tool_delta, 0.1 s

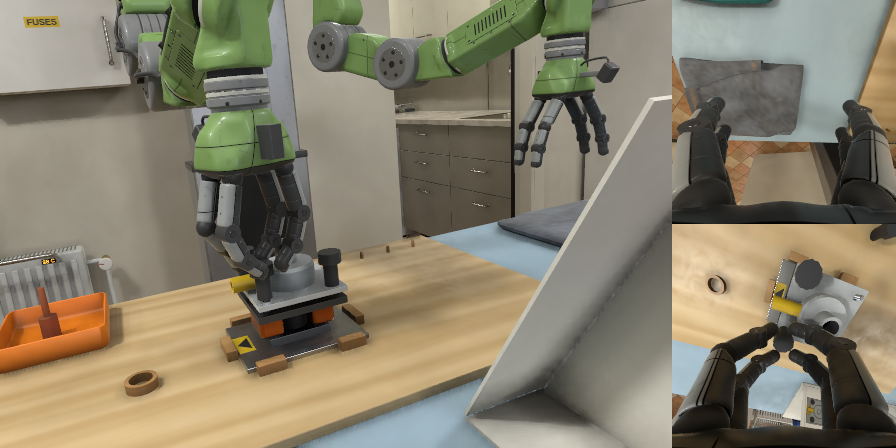R -92 154 487, 0 100 0, 72 0 69, 10, tips 19 -13 147, 18 13 147, -18 13 147, -18 -13 146. L 366 127 836, 0 100 0, -91 0 -41, 126, tips 18 74 147, 18 -74 147, -18 -74 147, -18 74 147. Base. Camera 280, -2 25 97, 100 9 0

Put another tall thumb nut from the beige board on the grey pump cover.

R500500500500500442501t500500500i500501500m500500500r500500501 L500500500
